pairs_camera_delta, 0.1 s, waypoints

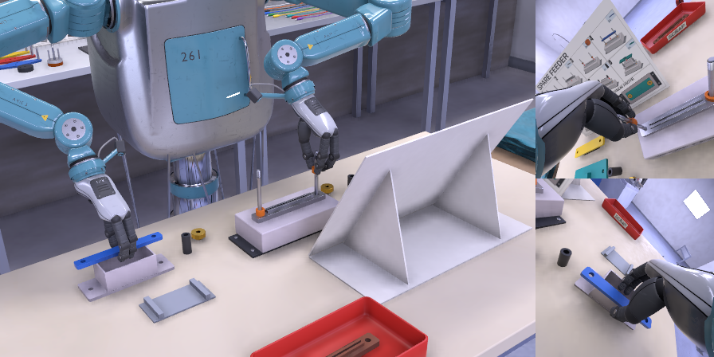R -272 126 1249, 4 90 44, 57 34 -74, 35, tips 15 22 124, 24 71 126, 7 72 126. L 101 -27 1372, 3 89 45, -72 -29 63, 9, tips 16 -30 125, 25 -54 126, 7 -54 126. Base. Camera 713, -3 -90 -44

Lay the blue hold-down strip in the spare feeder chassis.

R: position x=+0 y=-1 z=+0 rotation rx=+0.0 ry=+0.8 rz=+0.3 grip=+1 thumb thumb_x=+0 thumb_y=+0 thumb_z=+0 index index_x=+0 index_y=-1 index_z=+0 middle middle_x=+0 middle_y=+0 middle_z=+0 | L: position x=+2 y=+44 z=+22 rotation rx=-0.1 ry=+0.0 rz=+0.0 grip=-9 thumb thumb_x=+4 thumb_y=-17 thumb_z=-5 index index_x=-4 index_y=+13 index_z=-5 middle middle_x=-1 middle_y=+6 middle_z=-3 | base forward=+0 left=+0 turn_left=+0.0
